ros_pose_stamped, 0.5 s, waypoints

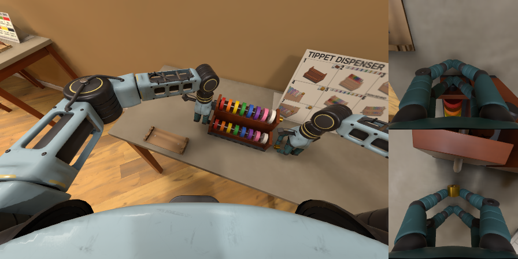R 354 -390 16, 1 5 -100, 98 -18 0, 17, tips 19 -16 130, 19 18 131, -19 6 131, -19 -6 130. L 478 -38 54, 0 0 -100, 94 -35 0, 0, tips 19 4 130, 19 -6 131, -19 -5 130, -19 5 130. Base. Head 0 58. Camera 122 -1 541, 53 0 -85, 0 -100 0
right_pose: {position: {x: 0.3539, y: -0.3902, z: 0.0157}, orientation: {x: -0.769, y: -0.639, z: -0.018, w: 0.016}}
right_gripper: {position: 0.0173}
right_thumb: {thumb_x: 0.0185, thumb_y: -0.0158, thumb_z: 0.1304}
right_index: {index_x: 0.0186, index_y: 0.0177, index_z: 0.1311}
right_middle: {middle_x: -0.0186, middle_y: 0.0060, middle_z: 0.1307}
right_ring: {ring_x: -0.0186, ring_y: -0.0058, ring_z: 0.1304}
left_pose: {position: {x: 0.4781, y: -0.0385, z: 0.0544}, orientation: {x: 0.821, y: 0.571, z: 0.001, w: 0.001}}
left_gripper: {position: 0.0000}
left_thumb: {thumb_x: 0.0186, thumb_y: 0.0040, thumb_z: 0.1305}
left_index: {index_x: 0.0186, index_y: -0.0063, index_z: 0.1309}
left_middle: {middle_x: -0.0186, middle_y: -0.0052, middle_z: 0.1303}
left_ring: {ring_x: -0.0186, ring_y: 0.0052, ring_z: 0.1305}
base: {forward: 0.0000, left: 0.0000, turn_left: 0.000}
head: {pan: 0.001, tilt: 1.014}

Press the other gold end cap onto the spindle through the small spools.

right_pose: {position: {x: 0.3532, y: -0.3900, z: 0.0293}, orientation: {x: -0.775, y: -0.631, z: -0.034, w: 0.001}}
right_gripper: {position: 0.0028}
right_thumb: {thumb_x: 0.0185, thumb_y: -0.0102, thumb_z: 0.1288}
right_index: {index_x: 0.0186, index_y: 0.0070, index_z: 0.1275}
right_middle: {middle_x: -0.0186, middle_y: -0.0030, middle_z: 0.1267}
right_ring: {ring_x: -0.0186, ring_y: 0.0015, ring_z: 0.1269}
left_pose: {position: {x: 0.4777, y: -0.0394, z: 0.0546}, orientation: {x: 0.821, y: 0.571, z: 0.001, w: 0.001}}
left_thumb: {thumb_x: 0.0186, thumb_y: -0.0091, thumb_z: 0.1238}
left_index: {index_x: 0.0186, index_y: 0.0161, index_z: 0.1182}
left_middle: {middle_x: -0.0186, middle_y: 0.0158, middle_z: 0.1177}
left_ring: {ring_x: -0.0186, ring_y: -0.0160, ring_z: 0.1179}
base: {forward: -0.0001, left: 0.0001, turn_left: 0.000}
